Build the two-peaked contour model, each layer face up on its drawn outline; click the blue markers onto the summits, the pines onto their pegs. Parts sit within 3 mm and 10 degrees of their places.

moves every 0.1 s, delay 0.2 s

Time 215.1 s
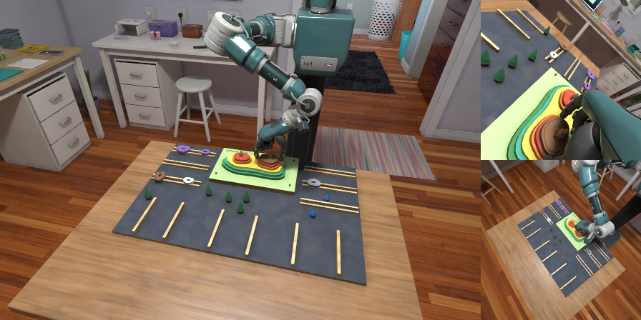C537 R523647448500600500401500512042t515508624i515586626m506544568r490541560l478541555e487560482

Rr500500502l500500502
Rm500500502r500500502
Rr500500502
R501498501r500500502
R502496501l501499501
R502493501
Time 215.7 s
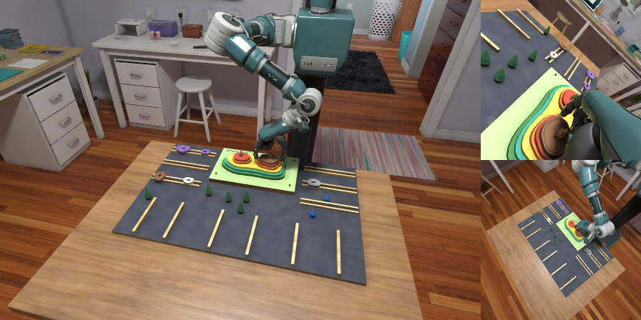C537 R523647448500600500401500512047t515504624i515589626m506543574r490541564l478541558e487560482

R501489500r500499501
R501485500l500499501
R501481501
R501481501
R501483501
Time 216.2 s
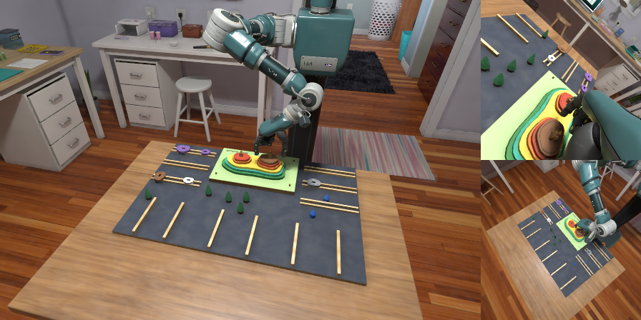C537 R523641448500600500401501512047t515504624i515589626m506543574r490540566l479539559e487557483

R501487501
R501491501
R501494500
hold
hold
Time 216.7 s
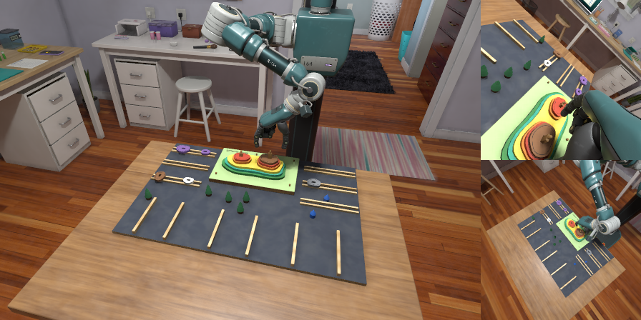C537 R523635448500600500401500512047t515504624i515589626m506543574r490540566l478539560e486553485

hold
R499500502t500505500i500496500
R496500503500499500500i500491500
R492500504500497500500t500505500
R488500506500495500500t500505500i500497500
R482500509500493500500i500499500e484495514
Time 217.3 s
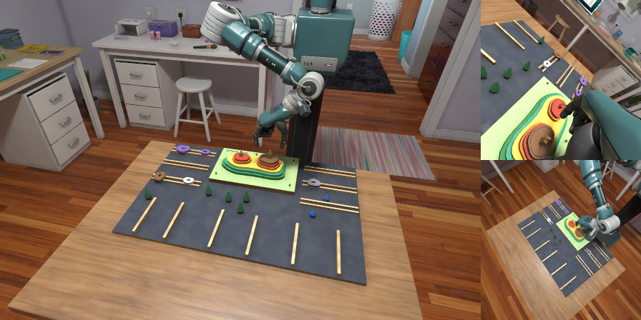C537 R522634449501600500401501511040t515508624i515583626m506543574r490540566l478539560e485553485

R477499511500491500500t500502500i500497499
R473498512500488500500t500505500i500492499m500500498r500500498l501501498
R471499513500486501500t500501500i500499500m500500501r500500501l501500500
R469500514500483501500i500503500m500500501r500500501
R468500515500481500500t500499500r500500501
